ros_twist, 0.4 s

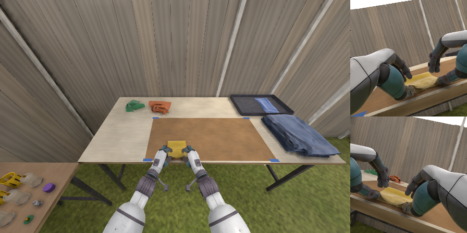R 531 -64 834, 64 37 -67, 72 0 69, 22, tips 21 37 153, 30 79 154, 6 79 154. L 532 37 835, 63 -41 -66, -72 0 -69, 22, tips 21 -37 153, 30 -79 154, 6 -79 154. Base. Head 0 42. Camera 118 0 1551, 74 0 -67, 0 -100 0

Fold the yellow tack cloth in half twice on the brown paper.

right_twist: {linear: {x: -0.048, y: 0.000, z: 0.011}, angular: {x: 0.00, y: 0.00, z: 0.00}}
right_gripper: {position: 0.024}
right_thumb: {thumb_x: 0.000, thumb_y: 0.000, thumb_z: 0.000}
right_index: {index_x: 0.000, index_y: 0.000, index_z: 0.000}
right_middle: {middle_x: 0.000, middle_y: 0.000, middle_z: 0.000}
left_twist: {linear: {x: -0.047, y: 0.001, z: 0.012}, angular: {x: 0.00, y: 0.00, z: 0.00}}
left_gripper: {position: 0.024}
left_thumb: {thumb_x: 0.000, thumb_y: 0.000, thumb_z: 0.000}
left_index: {index_x: 0.000, index_y: 0.000, index_z: 0.000}
left_middle: {middle_x: 0.000, middle_y: 0.000, middle_z: 0.000}
cmd_vel: {linear: {x: 0.000, y: 0.000}, angular: {z: 0.000}}
head: {pan: 0.00, tilt: 0.00}
